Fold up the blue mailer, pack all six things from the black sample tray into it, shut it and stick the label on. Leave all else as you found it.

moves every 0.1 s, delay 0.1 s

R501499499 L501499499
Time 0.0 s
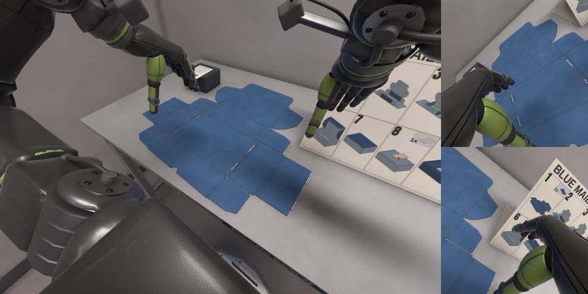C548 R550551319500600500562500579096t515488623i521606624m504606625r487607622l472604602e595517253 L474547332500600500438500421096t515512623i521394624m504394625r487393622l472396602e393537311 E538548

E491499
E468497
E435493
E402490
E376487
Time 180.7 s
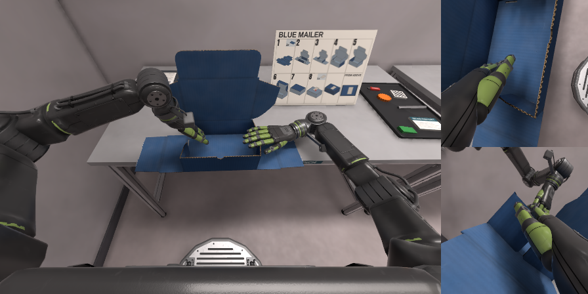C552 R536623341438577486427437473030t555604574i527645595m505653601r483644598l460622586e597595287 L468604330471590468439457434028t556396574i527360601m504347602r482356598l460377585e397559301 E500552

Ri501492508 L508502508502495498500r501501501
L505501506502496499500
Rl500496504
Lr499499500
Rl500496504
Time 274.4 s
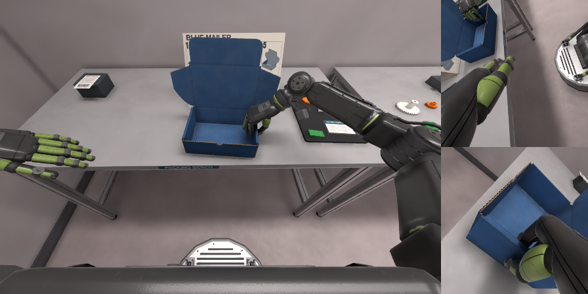C552 R530613355498600500400498498003t516536624i521555627m504554623r488553620l472551608e600567299 L395583295487599495407486467029t555396574i527357597m504347602r483355598l460378585e366561226 E500552

B502450499
B502457500
B502463500
B501470500
B501478500
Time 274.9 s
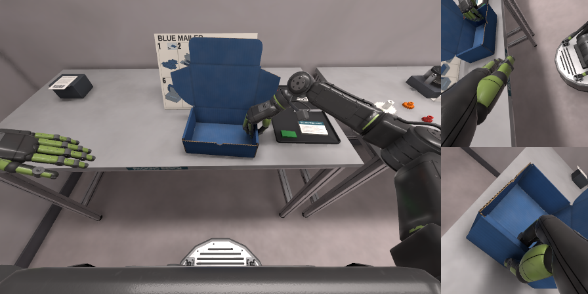C552 R530613355498600500400498498003t516536624i521555627m504554623r488553620l472551608e600567299 L394583295487599495407486467029t555396574i527357597m504347602r483355598l460378585e365561226 E500552

B501487500
B500494500
hold
hold
L500499499
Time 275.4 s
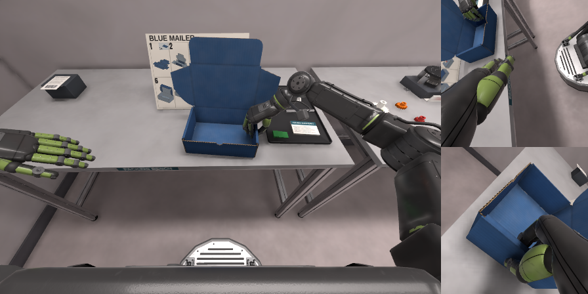C552 R530613355498600500400498498003t516536624i521555627m504554623r488553620l472551608e600567299 L394583295487599495407486467029t555396574i527357597m504347602r483355598l460378585e366561226 E500552

Rt500533484m500493496l501499500
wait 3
Rt500527488i499482493m501494497r500497499
Rt499511497i500493498m500498499r500499500
Rt500499500i499501500m500501500r500501500l500501500
Rt499497500i498503500m499503500r500503500l499502500
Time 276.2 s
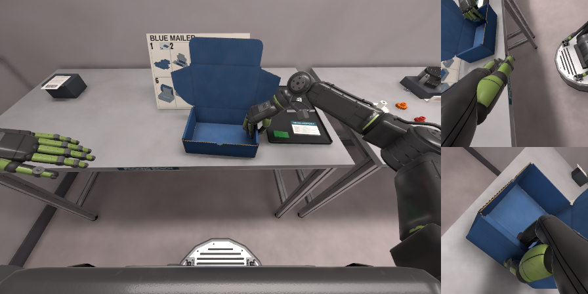C552 R531613355498600500400498498004t516536624i523555627m504554623r488553620l472551609e601567299 L395583295487599495407486467029t555396574i527357597m504347602r483355598l460378585e366561226 E500552

Rt500496499i499508501m500505500r500505500l500504500
Rt499486500i500519499m500516502r500516501l499516501
Rt500473499i500535495m500526502r500522501l499527502
Rt500467500i500533497m500530503r500535501l499534500
Rt500473500i500528498m500529501r500529501l502528497
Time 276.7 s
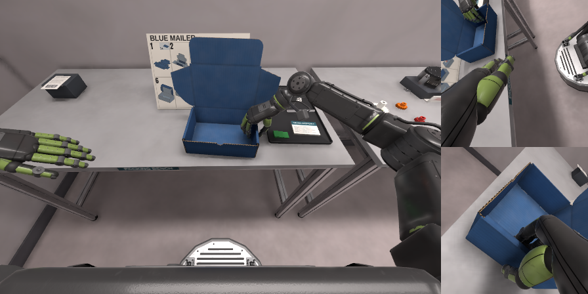C552 R531613355498600500400498498036t515521624i521573627m504571625r488568621l471567610e601567299 L395583295487599495407486467029t555396574i527357597m504347602r483355598l460378585e366561226 E500552

Rt500485500i500512501m500518500r500521500l501517496
Ri500505500r500509499l501510496
Rt500499500
hold
hold
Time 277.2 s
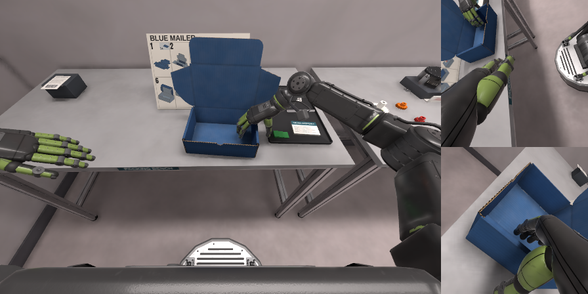C552 R531613355498600500400498498090t515494624i521599625m504599625r487599622l472598606e601567299 L395583295487599495407486467029t555396574i527357597m504347602r483355598l460378585e366561226 E500552

R501498499
R500492499
R500485499
R500475499
R502467498
R506464497500504500500
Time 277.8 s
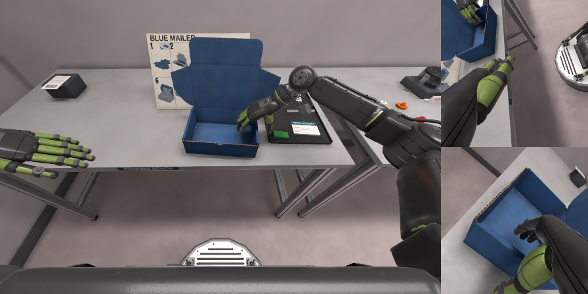C552 R530607355498600500400498498090t515494624i521599625m504599625r487600622l472599605e601564300 L395583295487599495407486467029t555396574i527357597m504347602r483355598l460378585e366561226 E500552

R510464496500509499500
R514472494500513499500
R516484492499515499500e518488486
R517493493499516500500
R516497494500516500500
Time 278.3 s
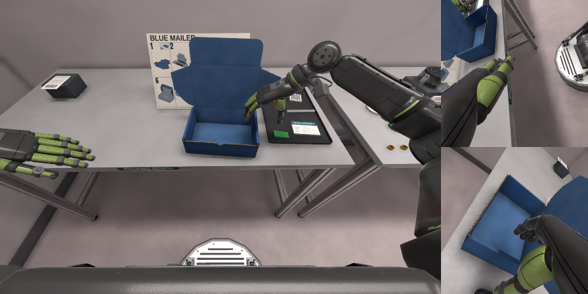C552 R536591353500600500401500516090t515494624i521599625m504599625r487600622l472599605e607557296 L395583295487599495407486467029t555396574i527357597m504347602r483355598l460378585e366561226 E500552

R515498495500516500500
R514498495500516500500
R514499495500515500500
R514499496500515500500
R514499496500516500500
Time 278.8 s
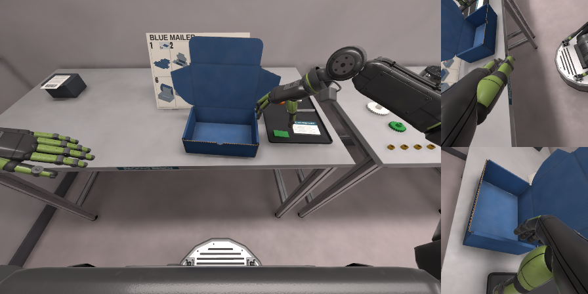C552 R544590350500600500412500547090t515494624i521599625m504599625r487600622l472599605e617555285 L395582295487599495407486467029t555396574i527357597m504347602r483355598l460378585e366561227 E500552

R514499495500516500500
R515500495500516500500
R515500497500516500500
R516499497500515500500
R517499495500515500500e509494485
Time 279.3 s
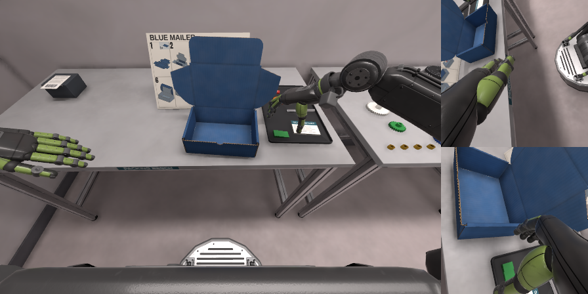C552 R551590348500600500428500570090t515494624i521599625m504599625r487600622l472599605e621554279 L395582295487599495407486467029t555396574i527357597m504347602r483355598l460378585e366561227 E500552

R518500494500516500500
R519500493500516500500
R519502493500515500500
R519503493500515500500
R520504493500516500500
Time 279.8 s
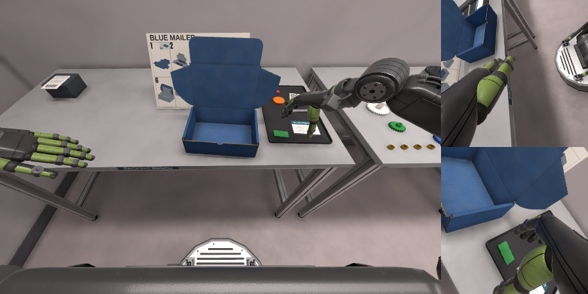C552 R561591345500600500452500588090t515494624i521599625m504599625r487600622l472599605e626552270 L395582295487599495407486467029t555396574i527357597m504347602r483355598l460378585e366561227 E500552

R520505493500516499500
R520506493500516499500
R521507493500516500500
R521507493500515500500
R519507494500513500500
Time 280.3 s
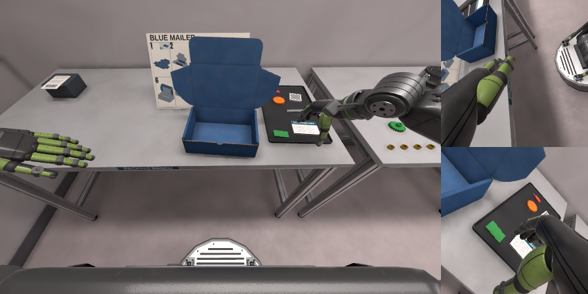C552 R572594342500600500481500598090t515494624i521599625m504599625r487600622l472599605e629552262 L395582295487599495407486467029t555396574i527357597m504347602r483355598l460378585e366561227 E500552

R516506495499511500500
R512503497499508500500
R507501499500504500500
R503500500
hold
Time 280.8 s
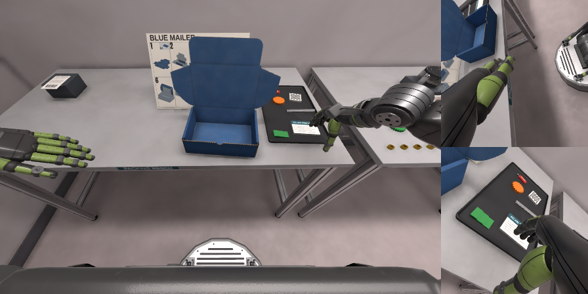C552 R579597339500600500499500600090t515494624i521599625m504599625r487600622l472599605e630552257 L394582295487599495407486467029t555396574i527357597m504347602r483355598l460378585e366561227 E500552

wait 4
R499500500
hold
hold
hold
B503500499
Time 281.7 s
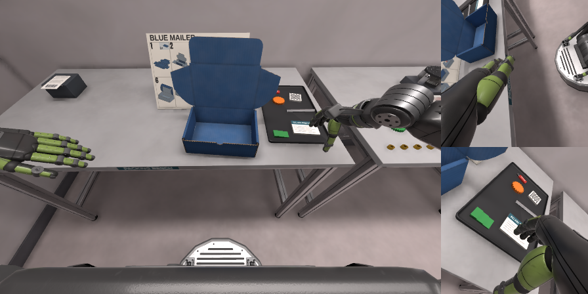C552 R579597339500600500499500600090t515494624i521599625m504599625r487600622l472599605e630553257 L395582295487599495407486467029t555396574i527357597m504347602r483355598l460378585e366561227 E500552

B512501496
R500500502 B526501492
B539502487
B548502484
B554503482
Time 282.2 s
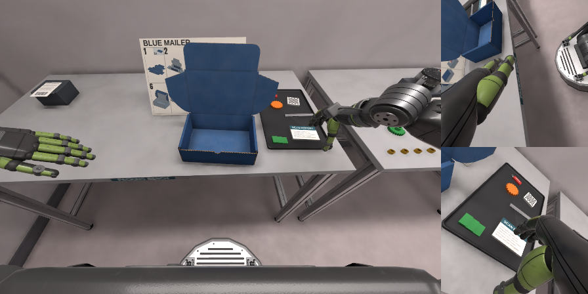C551 R579597341500600500499500600090t515494624i521599625m504599625r487600622l472599605e630553258 L395582297487599495407486467029t555396574i527357597m504347602r483355598l460378585e366561225 E500552

B555502482
R501498498 B550502483
B542502486
B531502490
B518501494
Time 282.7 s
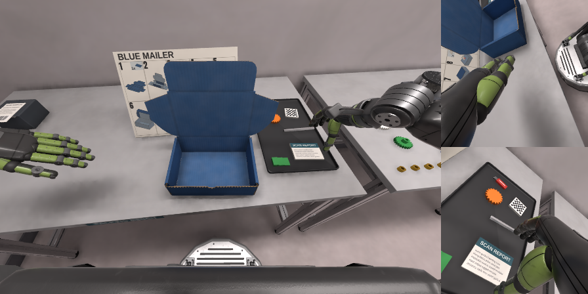C552 R579597339500600499499501600090t515494624i521599625m504599625r487600622l472599605e630552255 L395583295487599495407486467029t555396574i527357597m504347602r483355598l460378585e366561223 E500552

hold
hold
hold
hold
hold
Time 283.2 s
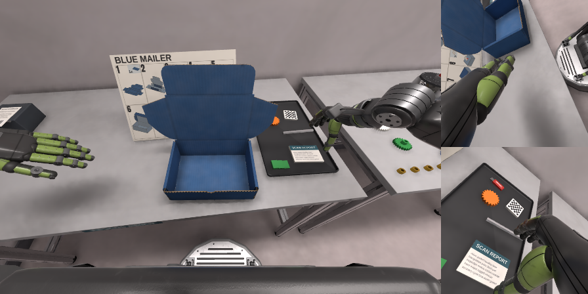C552 R579596340500600500499500600090t515494624i521599625m504599625r487600622l472599605e630553258 L394582295487599495407486466029t555396574i527357597m504347602r483355598l460378585e366562227 E500552

hold
hold
hold
hold
Ri501501500r500499500
